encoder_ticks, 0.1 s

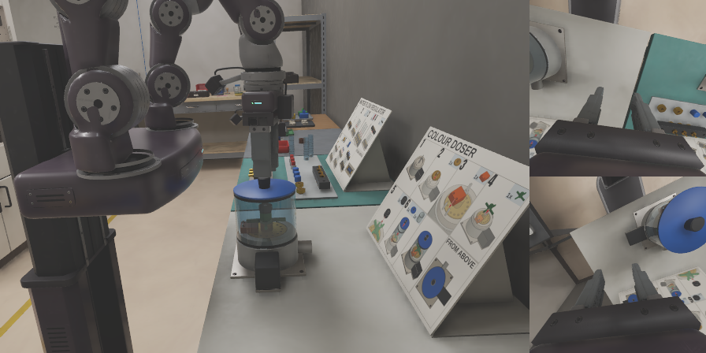R joints -4 -2 13 135 0 35 16, 298 -170 272, -1 0 -100, 22 98 0, 50. L joints 14 9 34 125 0 11 -14, 305 251 162, 1 0 -100, 0 100 0, 50. Torso joints 829. Base. Camera 306 -812 443, -2 96 -29, 100 0 -5
2000,2027,2197,3579,2051,2445,2236,50,2210,2151,2430,3473,2049,2178,1884,50,829,0,0,2048

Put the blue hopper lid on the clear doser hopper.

done
